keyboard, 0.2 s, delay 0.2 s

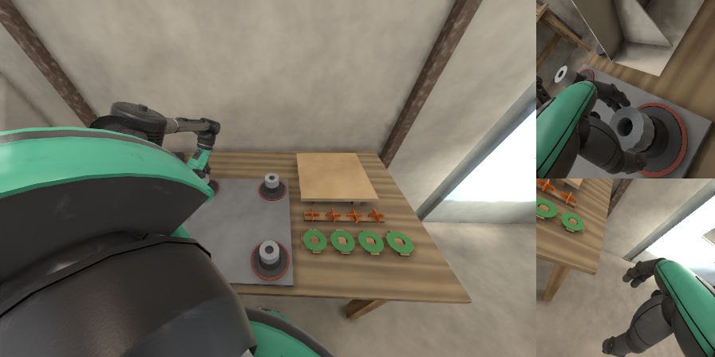R 504 379 -56, 0 100 1, 35 -1 94, 84, tips 15 -3 124, 24 96 125, 6 96 125, -10 40 66, -22 39 59. L -308 520 550, 0 100 0, 54 0 84, 68, tips 15 -5 124, 24 -88 125, 6 -88 125, -10 -40 66, -21 -39 59. Base. Head 45 42. Camera 596, -3 70 71, 100 4 0

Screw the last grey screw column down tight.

L> x14 thumb 0 -2 0 index 0 3 0 middle 0 3 0
